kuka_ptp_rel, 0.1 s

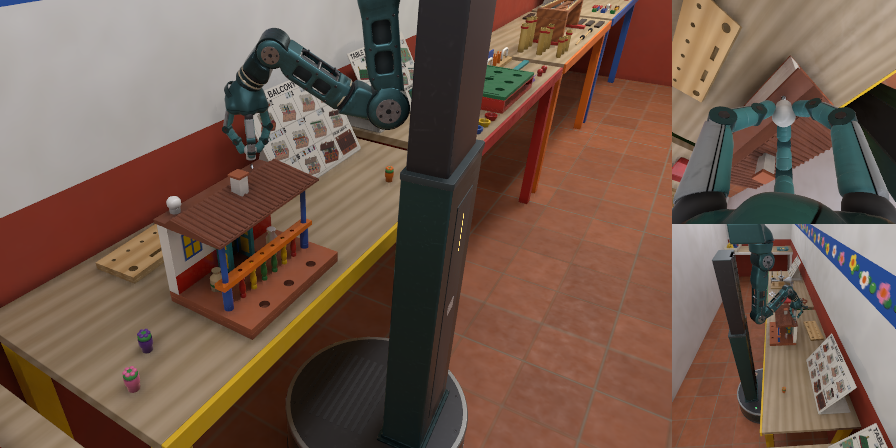R joints -28 -16 140 -11 -85 -165, 307 94 259, 0 0 -100, -99 -17 0, 22, tips 0 -20 152, 17 10 152, -15 9 152. Torso joints 836. Base. Camera -396 1035 774, 39 -76 -53, -89 -46 0

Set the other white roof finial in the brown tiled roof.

PTP_REL {A1 0.00, A2 -0.25, A3 -0.71, A4 -0.03, A5 0.93, A6 0.19}
GRIP(7.6)
SET_index({index_x -0.1, index_y -1.0, index_z -0.8})
